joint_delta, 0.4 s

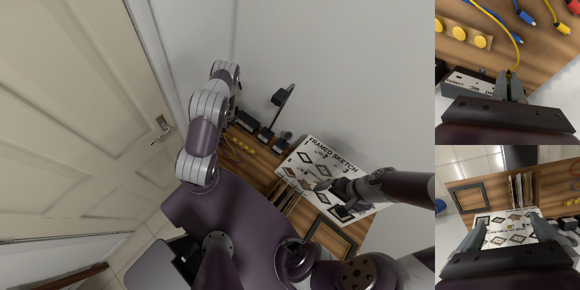R joints 2 3 22 128 0 27 -2, 320 -200 333, 0 0 -100, 0 100 0, 94. L joints 26 53 34 81 80 2 -91, 446 366 87, 20 6 -98, -25 97 0, 10. Torso joints 853. Base. Camera -12 43 928, 33 30 -90, 67 -74 0

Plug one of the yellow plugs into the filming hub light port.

R500500500500500500500500 L490622372499407526483490 B500500500
